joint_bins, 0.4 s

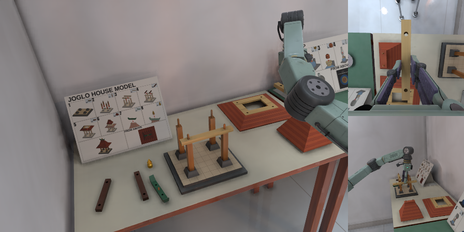R joints -26 115 83 65 62 115 141, 757 -92 267, -20 2 -98, 12 99 0, 21. Torso joints 601. Base. Camera 113 670 768, 78 -32 -53, -44 -89 -10

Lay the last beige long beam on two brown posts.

128 128 128 128 128 128 128 0 128 156 158 128
